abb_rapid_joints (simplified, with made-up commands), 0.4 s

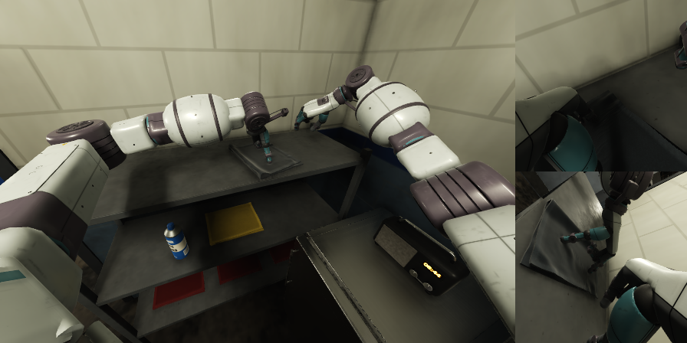R joints 92 2 -48 44 94 -78 -92, 882 160 1312, 44 33 -83, -47 87 10, 31, tips 21 23 153, 22 94 155, 9 54 93. L joints 98 57 -83 107 54 -86 96, 747 302 1223, 17 -17 -97, -74 -67 -1, 85, tips 21 14 152, 22 -129 153, 8 -54 93. Torso joints 563. Head 25 33. Camera 116 37 1563, 76 35 -54, 42 -91 0
T_ROB_R: MoveAbsJ [92.1,2.1,-47.7,43.8,93.8,-78.3,-92.2], v10, fine, tool0;
T_ROB_R: g_MoveTo 30.6;
T_ROB_R: Set_thumb [21.3,22.8,153.0];
T_ROB_R: Set_index [21.7,93.7,154.8];
T_ROB_R: Set_middle [8.6,53.9,93.2];
T_ROB_L: MoveAbsJ [97.9,56.6,-82.5,106.7,53.6,-85.8,96.2], v10, fine, tool0;
T_ROB_L: g_MoveTo 85.4;
T_ROB_L: Set_thumb [21.2,14.2,151.7];
T_ROB_L: Set_index [22.0,-129.2,152.9];
T_ROB_L: Set_middle [8.1,-54.1,93.1];
Set_torso [562.6];
Set_head [25.0,33.0];

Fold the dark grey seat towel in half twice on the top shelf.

T_ROB_R: MoveAbsJ [92.2,1.9,-47.7,43.6,93.8,-78.3,-92.3], v10, fine, tool0;
T_ROB_R: Set_thumb [20.6,22.8,153.1];
T_ROB_R: Set_index [21.6,93.4,154.0];
T_ROB_R: Set_middle [8.6,54.0,93.4];
T_ROB_L: MoveAbsJ [97.7,56.9,-82.5,106.2,54.0,-84.1,92.7], v10, fine, tool0;
T_ROB_L: g_MoveTo 84.7;
T_ROB_L: Set_thumb [21.4,13.5,151.8];
T_ROB_L: Set_index [22.0,-129.3,153.0];
T_ROB_L: Set_middle [8.1,-54.1,93.2];
